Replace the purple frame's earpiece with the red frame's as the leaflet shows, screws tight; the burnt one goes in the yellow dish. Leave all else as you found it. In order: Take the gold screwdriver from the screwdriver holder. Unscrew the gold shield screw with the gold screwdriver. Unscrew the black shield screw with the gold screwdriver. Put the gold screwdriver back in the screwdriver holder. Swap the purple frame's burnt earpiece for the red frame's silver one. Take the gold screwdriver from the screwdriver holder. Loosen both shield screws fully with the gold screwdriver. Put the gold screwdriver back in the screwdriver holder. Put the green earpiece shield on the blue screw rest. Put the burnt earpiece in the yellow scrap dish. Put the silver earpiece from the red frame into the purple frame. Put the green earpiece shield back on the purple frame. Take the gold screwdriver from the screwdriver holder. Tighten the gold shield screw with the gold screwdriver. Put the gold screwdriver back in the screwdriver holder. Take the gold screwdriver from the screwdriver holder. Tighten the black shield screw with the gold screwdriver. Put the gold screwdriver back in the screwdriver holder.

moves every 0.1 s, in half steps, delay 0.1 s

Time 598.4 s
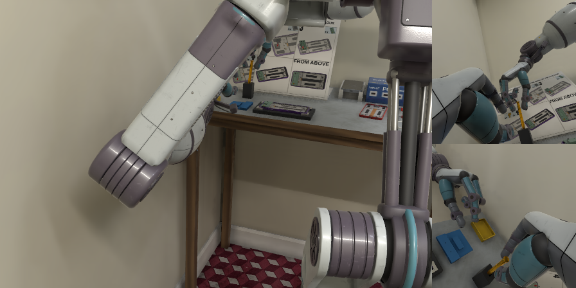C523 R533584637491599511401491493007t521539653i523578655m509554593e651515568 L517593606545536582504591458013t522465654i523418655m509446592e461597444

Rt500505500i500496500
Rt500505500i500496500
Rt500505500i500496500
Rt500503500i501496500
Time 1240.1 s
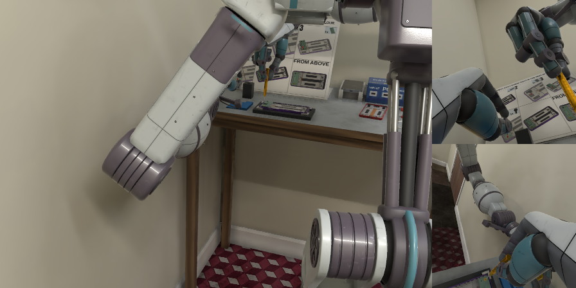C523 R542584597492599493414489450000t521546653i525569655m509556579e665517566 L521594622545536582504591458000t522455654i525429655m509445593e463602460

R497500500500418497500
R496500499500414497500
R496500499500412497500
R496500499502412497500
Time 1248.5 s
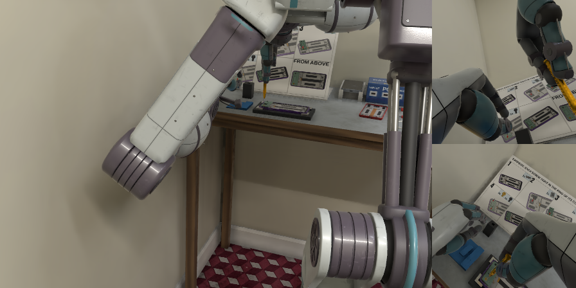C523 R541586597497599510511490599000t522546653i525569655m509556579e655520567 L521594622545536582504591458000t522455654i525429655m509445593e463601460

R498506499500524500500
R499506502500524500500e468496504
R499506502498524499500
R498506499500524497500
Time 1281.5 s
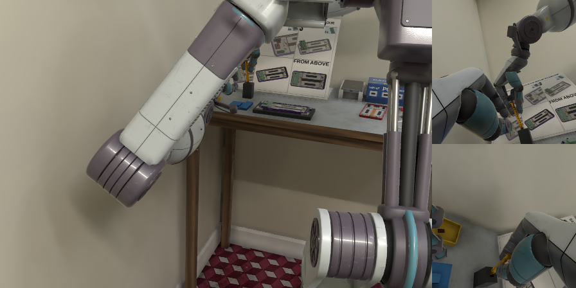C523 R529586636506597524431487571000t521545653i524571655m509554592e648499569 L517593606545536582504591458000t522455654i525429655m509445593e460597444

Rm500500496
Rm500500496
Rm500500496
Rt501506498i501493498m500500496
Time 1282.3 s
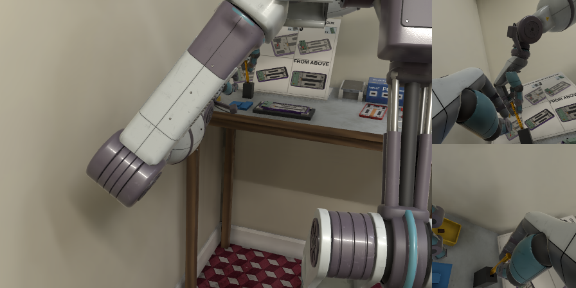C523 R529586636506597524431487571000t521546653i525570655m509554582e648499569 L517593606545536582504591458000t522455654i525429655m509445593e460597444

Rm500501498
Rm500501498
Rt502509497i501491497m500501499
Rt500503499i500497499m500500501
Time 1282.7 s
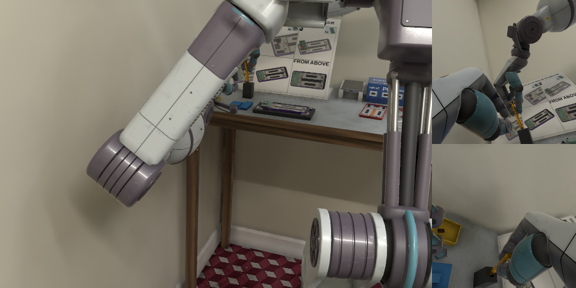C523 R529586636506597524431487571000t521546653i525570655m509555579e648499569 L517593606545536582504591458000t522455654i525429655m509445593e460597444

Rt500499500i500501500
Rm500499501
Rt500499500i500501500
hold
Rt501497500i500503500
Rt501495500i500504500
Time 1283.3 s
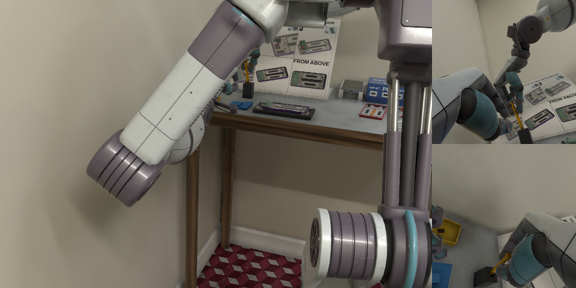C523 R529586636506597524431487571000t521544653i525573655m509555580e648499569 L517593606545536582504591458000t522455654i525429655m509445593e460597444

Rt500496500m500500501
Ri499502500m500499506
Rm500500507
Rm500501506
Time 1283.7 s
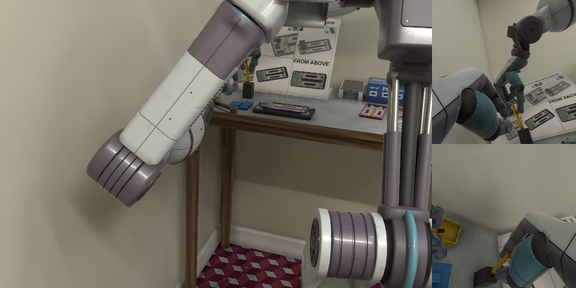C523 R529586636506597524431487571005t521540653i524576655m509554584e648499569 L517593606545536582504591458000t522455654i525429655m509445593e460597444

R498498499m500501505
Rm500500503
Rm500500503
Rt500501500i500498500m500500503
Rt500504500i500494500
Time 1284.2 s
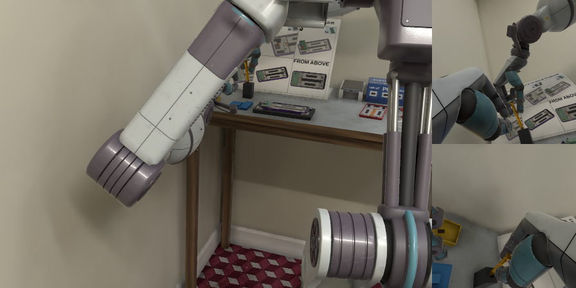C523 R529586635506597524431487571005t521540653i524576655m509555590e648499569 L517593606545536582504591458000t522455654i525429655m509445593e460597444

hold
Rt500504500i501494500
Rt500504500i501494500
Rt500499500i500498499
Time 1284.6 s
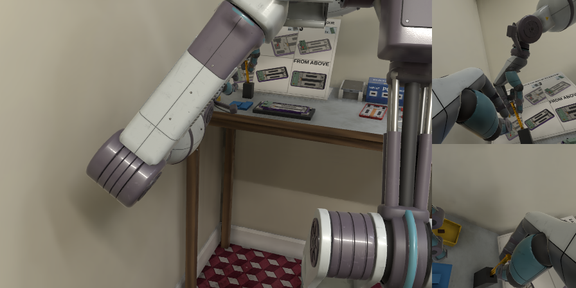C523 R529586635506597524431487571000t521543653i524571656m509555592e648499569 L517593606545536582504591458000t522455654i525429655m509445593e460597444

Rt501503499i501495498m500500499
R500502500t501505498i501494497m500499496
Ri501495498
Rt501506499i501495499m500500496
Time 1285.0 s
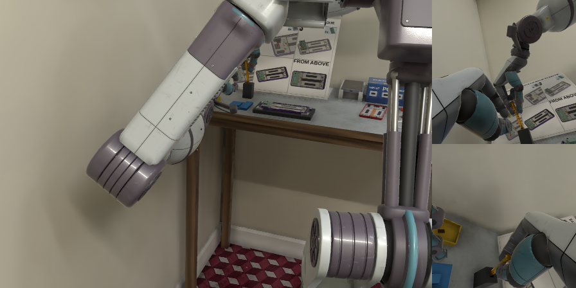C523 R529586635506597524431487571000t521544653i525568654m509554590e648499569 L517593606545536582504591458000t522455654i525429655m509445593e460597444

Rm500500496
Rm500500496
Ri501494499m500500496
Rt501507498i501493498m500500496
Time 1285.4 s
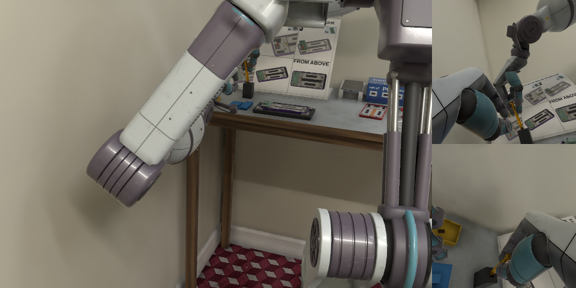C523 R529586635506597524431487571000t521545653i525568655m509554585e648499569 L517593606545536582504591458000t522455654i525429655m509445593e460597444

Rt501511497i501489496m500501497
Rt502512496i502488495m500501497
Rt502513496i502487496
Ri502488496m500501498
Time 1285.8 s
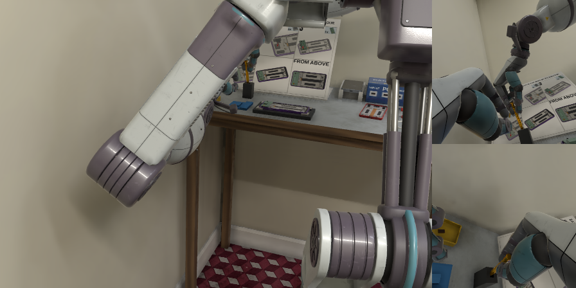C523 R529586635506597524431487571000t521546653i525567655m509555581e648499569 L517593606545536582504591458000t522455654i525429655m509445593e460597444

hold
hold
R500498500t503517494i503483493
Rt503518494i503482493
R498496499m500500499
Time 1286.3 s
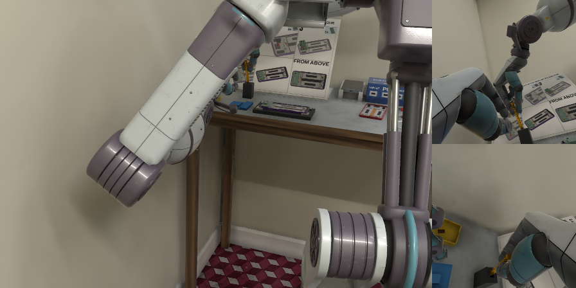C523 R529586635506597524431487571000t521546653i525567655m509556579e648499569 L517593606545536582504591458000t522455654i525429655m509445593e460597444

R500496497
hold
hold
hold
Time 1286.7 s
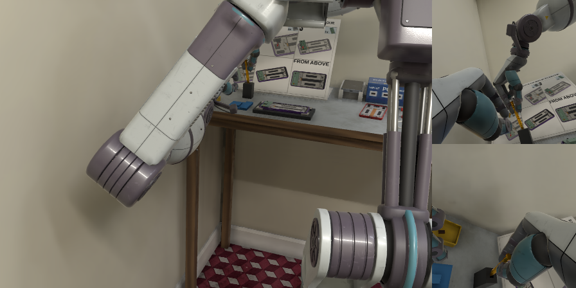C523 R529585635506597524431487571000t521546653i525567655m509556578e648499569 L517593606545536582504591458000t522455654i525429655m509445593e460597444

R500498500
R500496500
R498492499
R498490499
R497486498
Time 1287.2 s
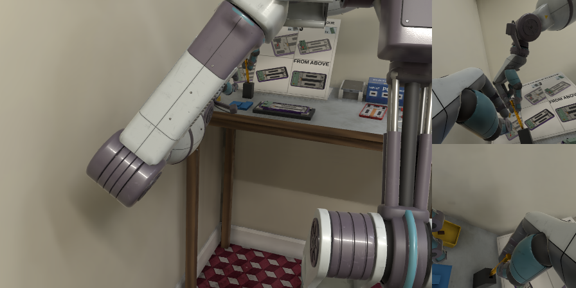C523 R529584635506597524431487571000t521546653i525567655m509556578e648498569 L517593606545536582504591458000t522455654i525429655m509445593e460597444

R498482496t504519494
R496478495
R496476495
R496474495
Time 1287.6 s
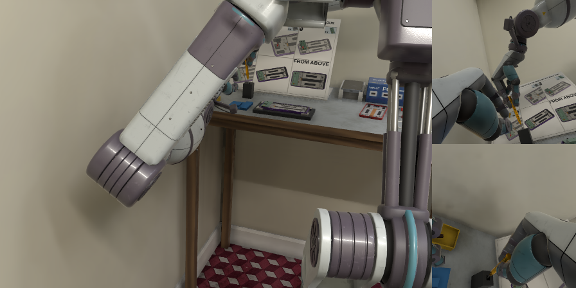C523 R528580634506597524431487571000t521546653i525567655m509556578e648496569 L517593606545536582504591458000t522455654i525429655m509445593e460597444

R498474496
R498478496
R499480494
R501484498498500499500
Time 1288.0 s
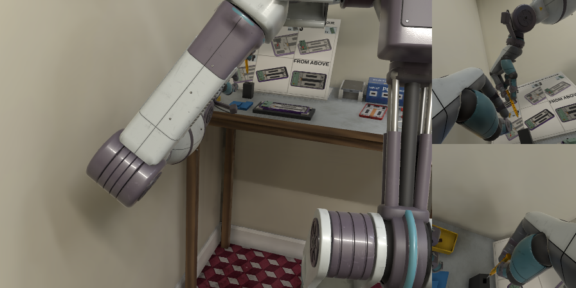C523 R528575633506597524431487571000t521546653i525567655m509556578e648492569 L517593606545536582504591458000t522455654i525429655m509445593e460597444

R502488501497500500500
R506492499493498503500
R511492498491498506500
R517492490490498508500
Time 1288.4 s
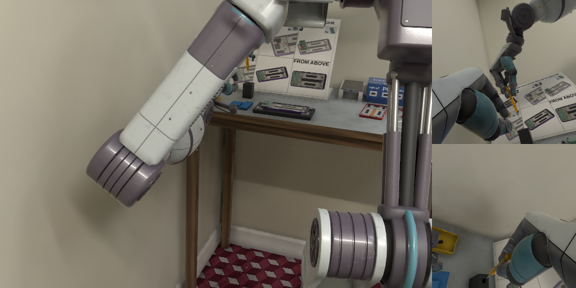C523 R529572633504598520430488571000t521546653i525567655m509556578e651490568 L517593606545536582504591458000t522455654i525429655m509445593e460597444

R521498480488498506500
R527502472488496506500
R529502469487496508500
R531504463485496507500
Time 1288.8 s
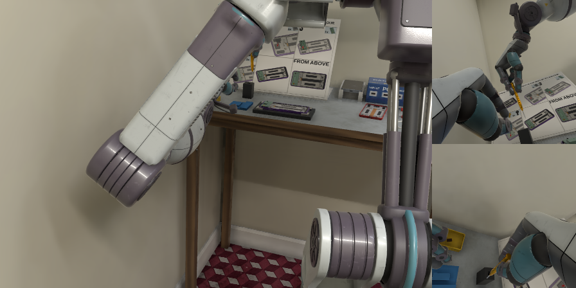C523 R533572628500599513429490570000t521546653i525567655m509556578e657491567 L517593606545536582504591458000t522455654i525429655m509445593e460597444

R534504462485496507500 L500500503
R533508460488498506500t505518493 L503500509
R531510459488498506500 L505500518
R527512461492496504500 L507500525
